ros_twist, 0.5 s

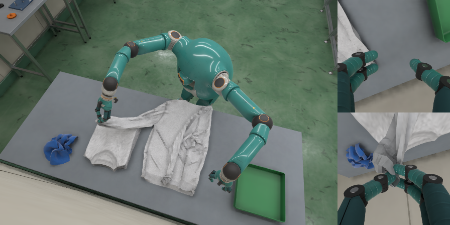R 757 -41 261, 58 11 -81, -20 98 0, 0, tips 0 -5 143, 12 6 146, -12 5 145. L 455 618 161, 6 6 -100, -9 99 6, 49, tips 0 34 146, 12 -32 146, -12 -33 147. Base. Camera 755 558 1218, -30 -36 -88, -78 62 1

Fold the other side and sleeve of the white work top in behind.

right_twist: {linear: {x: -0.123, y: 0.065, z: 0.116}, angular: {x: -0.07, y: -0.01, z: 0.35}}
right_gripper: {position: 0.000}
right_thumb: {thumb_x: 0.000, thumb_y: 0.000, thumb_z: 0.000}
right_index: {index_x: 0.000, index_y: 0.000, index_z: 0.000}
right_middle: {middle_x: 0.000, middle_y: 0.000, middle_z: 0.000}
left_twist: {linear: {x: 0.000, y: 0.000, z: 0.000}, angular: {x: 0.00, y: 0.00, z: 0.00}}
left_gripper: {position: 0.049}
left_thumb: {thumb_x: 0.000, thumb_y: 0.000, thumb_z: 0.000}
left_index: {index_x: 0.000, index_y: 0.000, index_z: 0.000}
left_middle: {middle_x: 0.000, middle_y: 0.000, middle_z: 0.000}
cmd_vel: {linear: {x: 0.000, y: 0.000}, angular: {z: 0.000}}
